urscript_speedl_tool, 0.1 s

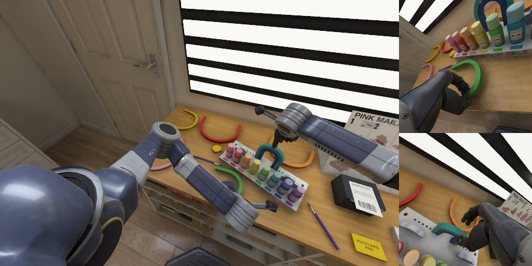R 318 477 408, 0 100 0, 68 0 73, 32, tips 15 23 124, 23 70 126, 7 70 125, -10 40 66, -21 39 60. L 113 621 233, 0 100 0, 4 0 -100, 9, tips 15 -35 123, 23 -60 125, 7 -60 124, -10 -43 56, -22 -42 51. Base. Camera 654, 0 72 70, 100 0 0

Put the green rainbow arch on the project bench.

speedl(in_tool([0.000, 0.000, 0.000, 0.00, 0.00, 0.00]), a=5) # right
rq_move(171) # right
set_thumb([0.000, 0.000, 0.000]) # right
set_index([0.000, 0.000, 0.000]) # right
set_middle([0.000, 0.000, 0.000]) # right
set_ring([0.000, 0.000, 0.000]) # right
set_little([0.000, 0.000, 0.000]) # right
speedl(in_tool([-0.003, -0.001, 0.051, 0.00, 0.00, 0.00]), a=5) # left
rq_move(255) # left
set_thumb([-0.010, 0.100, 0.050]) # left
set_index([0.010, -0.056, 0.026]) # left
set_middle([0.002, -0.050, 0.030]) # left
set_ring([0.000, 0.000, 0.000]) # left
set_little([0.000, 0.000, 0.000]) # left
set_base([0.000, 0.000, 0.00])
